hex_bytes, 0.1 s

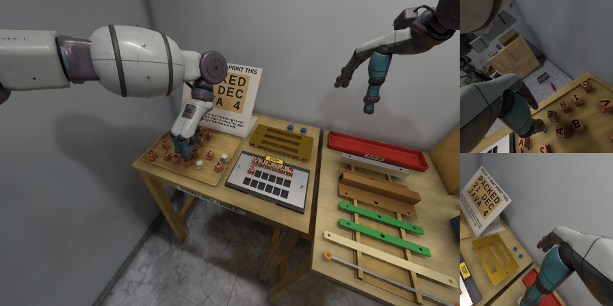R 343 237 460, 0 100 0, -5 0 100, 119, tips 21 -14 152, 30 130 154, 6 130 155. L -126 410 407, 0 100 0, 42 0 91, 14, tips 21 -34 153, 23 -82 155, 9 -54 92. Base. Head -3 46. Camera 494, 0 72 70, 100 0 0

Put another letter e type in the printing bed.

8008008008008008000008008008008008008008008008008397F27FF8088188CBE1E800800800800800800800800800800800800800800
